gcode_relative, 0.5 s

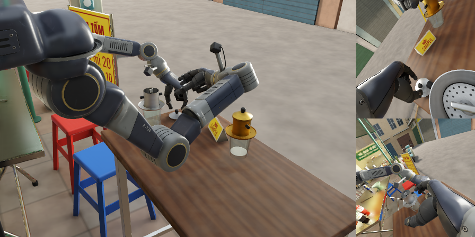R 539 -3 1021, -56 68 -47, 78 63 0, 80, tips 15 -1 124, 24 94 125, 6 94 125, -10 40 66, -21 39 59. L 637 124 867, -1 0 -100, -63 78 0, 17, tips 15 -24 125, 15 -70 125, 6 -43 74, -10 -40 65, -21 -39 60. Base. Camera -131 -725 1437, 59 65 -48, 74 -67 0

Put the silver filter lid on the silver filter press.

T1 G91 G1 X0.0 Y0.0 Z0.0 A0.0 B0.0 C0.0 S80.7
T2 G91 G1 X-0.8 Y0.3 Z-10.7 A0.0 B0.0 C0.0 S16.0
T2 M100 (thumb) -0.1 -3.1 0.0
T2 M100 (index) 0.2 1.7 0.0
